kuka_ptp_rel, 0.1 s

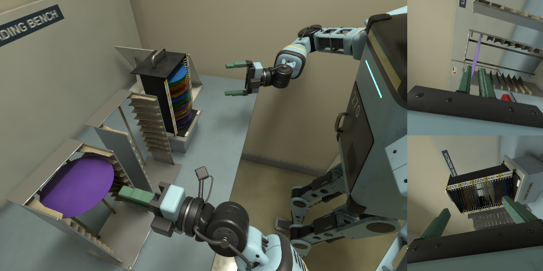R joints 75 55 -87 131 -27 -55 5, 505 -141 261, 93 37 0, 0 -1 -100, 110. L joints 28 49 -4 115 14 -35 -52, 582 413 317, 100 0 0, 0 0 -100, 16. Torso joints 499. Base. Camera 361 543 694, 24 -64 -73, -95 -31 -4

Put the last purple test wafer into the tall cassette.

L: PTP_REL {A1 2.52, A2 -0.46, A3 -1.83, A4 -2.60, A5 0.29, A6 0.82, A7 -0.61}
